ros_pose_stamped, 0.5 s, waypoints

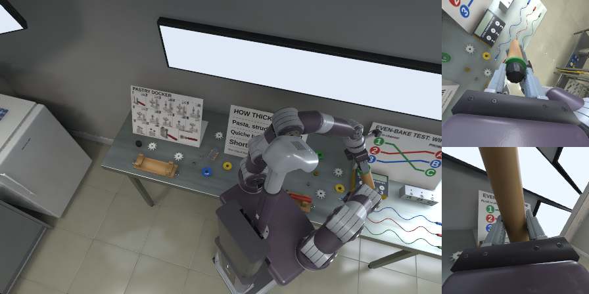R 478 -128 247, 96 14 23, 2 -89 45, 44. L 429 -51 399, 26 -45 -86, -47 -83 30, 40. Base. Camera -329 -184 1474, 27 43 -86, 83 -56 -2
right_pose: {position: {x: 0.4782, y: -0.1285, z: 0.2466}, orientation: {x: 0.592, y: 0.193, z: 0.771, w: 0.133}}
right_gripper: {position: 0.0435}
left_pose: {position: {x: 0.4286, y: -0.0511, z: 0.3990}, orientation: {x: 0.940, y: -0.209, z: 0.182, w: 0.198}}
left_gripper: {position: 0.0396}
base: {forward: 0.0000, left: 0.0000, turn_left: 0.000}

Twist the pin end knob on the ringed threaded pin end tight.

right_pose: {position: {x: 0.4783, y: -0.1284, z: 0.2474}, orientation: {x: 0.591, y: 0.192, z: 0.772, w: 0.132}}
right_gripper: {position: 0.0333}
left_pose: {position: {x: 0.4284, y: -0.0506, z: 0.3991}, orientation: {x: 0.656, y: -0.705, z: 0.263, w: 0.060}}
left_gripper: {position: 0.0000}
